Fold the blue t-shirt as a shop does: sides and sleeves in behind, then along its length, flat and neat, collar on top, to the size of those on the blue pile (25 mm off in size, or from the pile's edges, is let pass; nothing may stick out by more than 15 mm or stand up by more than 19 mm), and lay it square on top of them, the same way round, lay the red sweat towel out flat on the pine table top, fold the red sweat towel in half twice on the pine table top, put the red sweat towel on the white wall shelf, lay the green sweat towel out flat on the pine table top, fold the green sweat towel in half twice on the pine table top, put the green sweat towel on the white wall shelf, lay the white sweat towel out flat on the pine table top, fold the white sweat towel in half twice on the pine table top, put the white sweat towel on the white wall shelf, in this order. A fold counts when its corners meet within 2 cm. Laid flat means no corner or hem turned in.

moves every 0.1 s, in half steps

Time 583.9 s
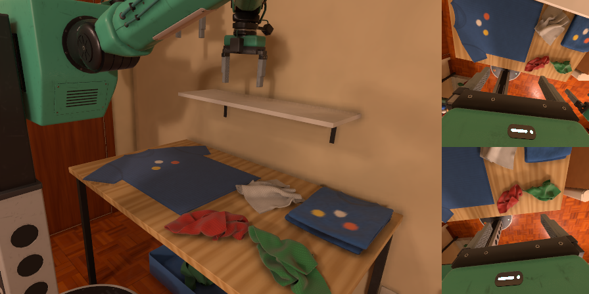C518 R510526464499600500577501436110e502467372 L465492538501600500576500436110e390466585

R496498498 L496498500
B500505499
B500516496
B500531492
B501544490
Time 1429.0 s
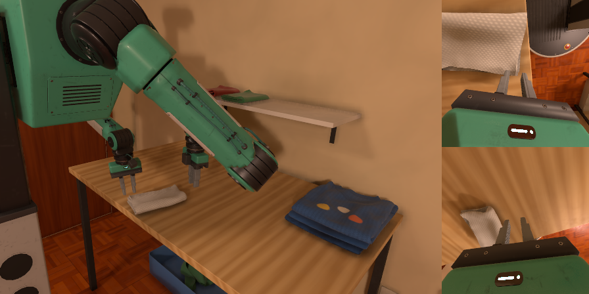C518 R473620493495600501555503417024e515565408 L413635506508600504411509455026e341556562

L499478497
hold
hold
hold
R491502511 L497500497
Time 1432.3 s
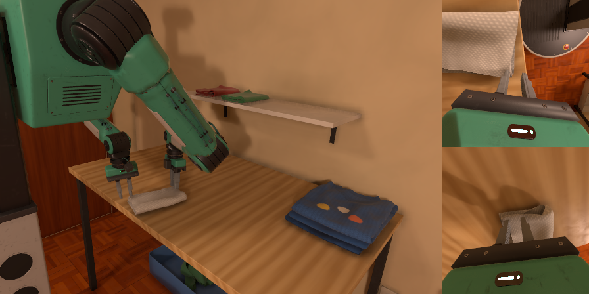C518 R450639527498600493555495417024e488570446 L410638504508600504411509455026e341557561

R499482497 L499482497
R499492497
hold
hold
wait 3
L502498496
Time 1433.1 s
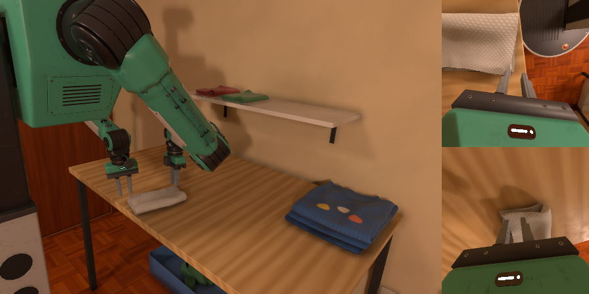C518 R450637527498600493555495417024e489570446 L410636503508600504411508455026e340556562

hold
hold
hold
R500496496500500500540 L500494496505498493525
R501492494500500500540 L498488495508498486500
R500486489502500501540 L495484491514496478500
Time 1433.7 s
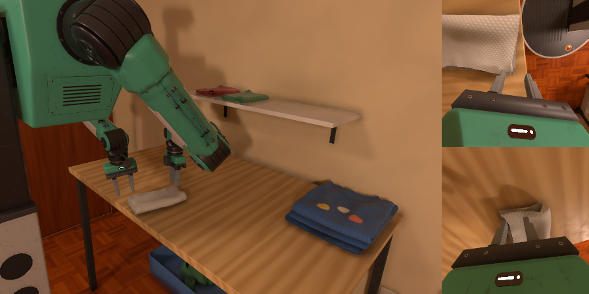C518 R450636527498600493555495417047e489570446 L410635503512599507412514455051e339557561

R499484487502500501519 L496482489516494472500
R498484484e514494493 L497482488518494469500
R497486486 L497486488518494469500
R496488485501500503500 L495488487518494469500
R494490484 L495490487517494470500e474516475
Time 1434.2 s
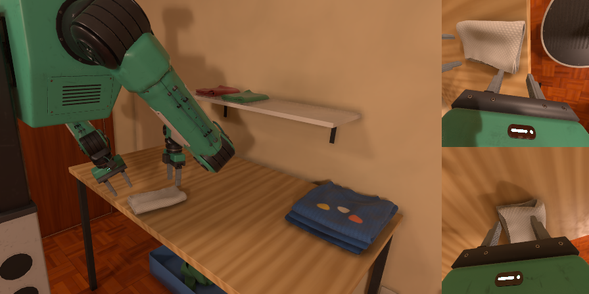C518 R450633524497600494555497417066e492569443 L409631501538589523423545455051e329560555

R492490483 L495490487517494470500e478518475
R492492483 L496492485520494469500e478522471
R490494483501500503500 L494494484520492469500e480524465
R490494483 L493494482520492469500e486526463
R489496480501500503500 L494500478522492470500e492532459
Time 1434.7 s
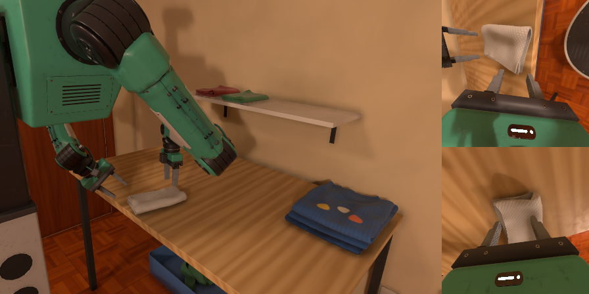C518 R447631520496600495555498417066e493570440 L407629497558570541442571460051e323566547

R487496479 L497504472524492471500e499538456
R485496480 L498508471523492473500
R484498478499500502500 L497514468521494472500
R480498476501500503500 L497518468521494472500
R479498473501500503500 L497520468523492473500
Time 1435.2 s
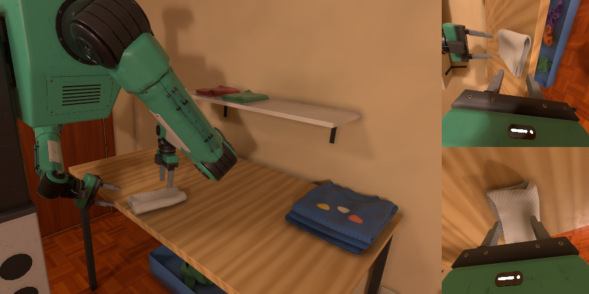C518 R443630514494600495555499417066e493573436 L406633490570543557467590474051e324577533

R477498473 L498520471522490475500
R474500469 L496522474520490474500
R465504465 L497526477522490475500
R457506464 L496530479521488477500e509532425
R458506466 L496530483519490482500e501526428
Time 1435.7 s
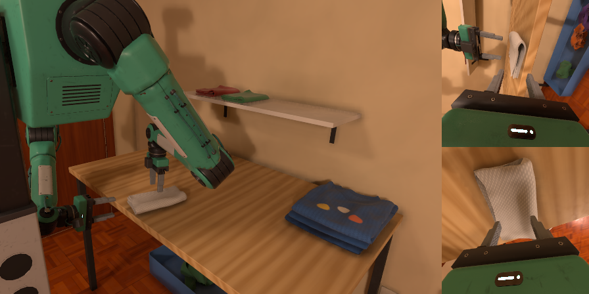C518 R434631506493600495555500417066e491576432 L405640483571512570492599491051e328587515

R467504475 L494524489514492489500e501516448
R482502486 L498512495507496494500e503508473
hold
R501500498
hold
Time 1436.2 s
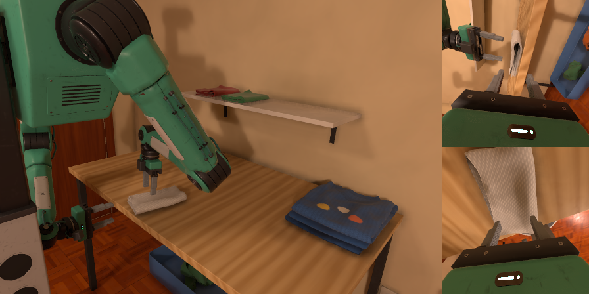C518 R430632503493600495555500417066e489578430 L405643482569503573498600498051e328589508

hold
hold
hold
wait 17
R498508499
R497518501
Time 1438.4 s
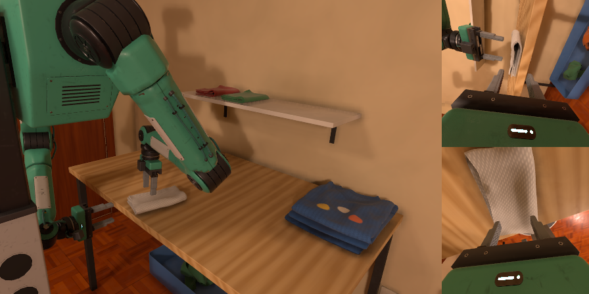C518 R430633503493600495555500417066e489578430 L405643482569504573497600497051e328589508

R496526500
R497530501
R498528499e497502501
R499526497
R498520499
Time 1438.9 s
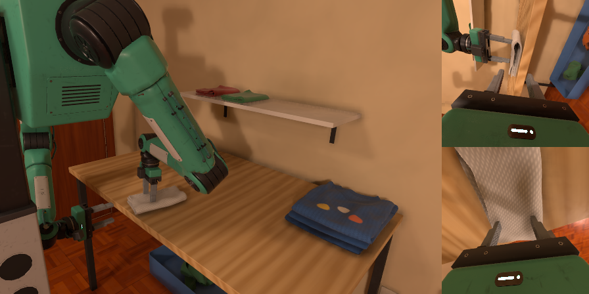C518 R429640503493600495555500417066e487579430 L405643482569504573497600497051e328589508

R499516497
R499510497
hold
R501502498
hold
hold
